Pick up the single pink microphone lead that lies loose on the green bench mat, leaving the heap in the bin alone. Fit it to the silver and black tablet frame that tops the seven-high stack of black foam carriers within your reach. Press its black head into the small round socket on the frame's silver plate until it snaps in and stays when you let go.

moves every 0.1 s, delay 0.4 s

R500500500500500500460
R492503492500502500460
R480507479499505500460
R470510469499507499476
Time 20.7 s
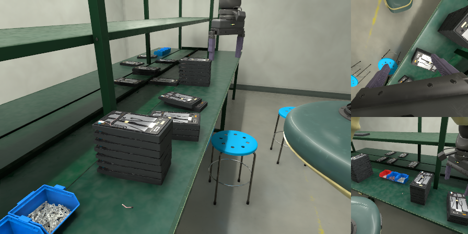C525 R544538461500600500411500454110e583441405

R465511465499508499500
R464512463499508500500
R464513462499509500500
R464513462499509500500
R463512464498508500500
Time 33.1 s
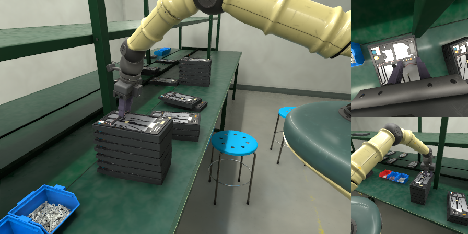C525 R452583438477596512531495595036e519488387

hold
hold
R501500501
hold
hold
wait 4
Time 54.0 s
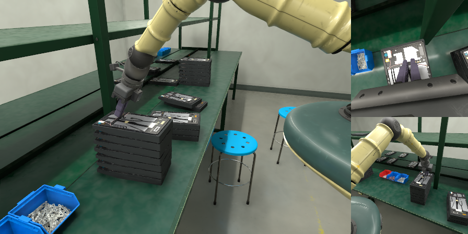C525 R448582434458590513532502595008e522482387

R502499502
hold
hold
R500500500
hold
hold
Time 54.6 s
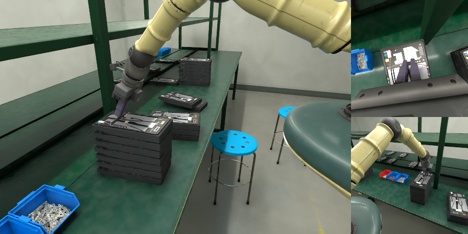C525 R448582434458590513532502595008e522482387

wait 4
R500500500
R500501501
R501502501
R501502500
R501502500
R501502501
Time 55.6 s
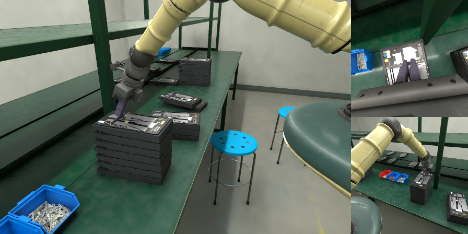C525 R448582434458590513532502595008e522482387

R502501501
hold
R502500500
R502500499
R502500498
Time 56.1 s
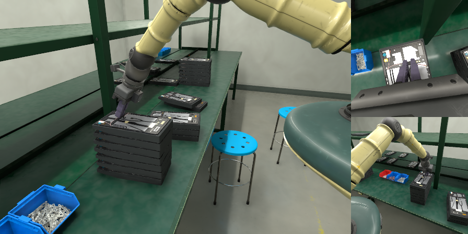C525 R448583434458590513532502595008e522482387

R501500497
hold
R501500498
R502500498
R502499499
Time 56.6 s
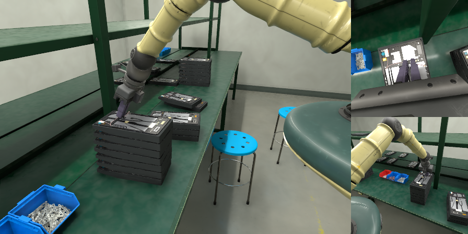C525 R449583434458590513532502595008e522481388

hold
R501497500
R501496501
R503496502
R504498503
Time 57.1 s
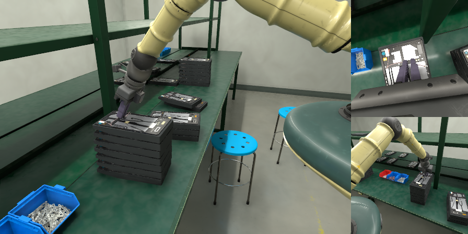C525 R450583434458590513532502595008e522481388

R504499503
R503500502
hold
hold
hold
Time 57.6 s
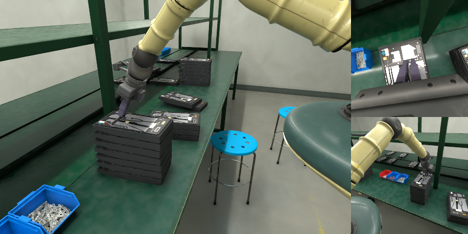C525 R451582434458590513532502595008e523480388

hold
R500497500500494497500
R501495500500487493500
R501495500500484491500
R501498501500483491500
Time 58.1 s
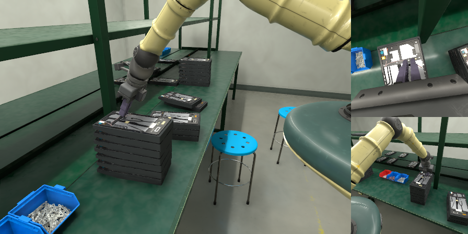C525 R451582435458590513532502595008e524479389

R500499500500483491500
R501499499501484491500
R501498499502484491500
R501500500502483492500
R501500501503483492500
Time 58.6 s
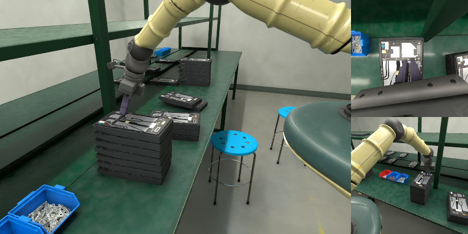C525 R452581435468595504508499600008e522483390

R503501501503484492500
R502500500504484492500
R502501500504484492500
R502501500505484492500
R503502500506484492500
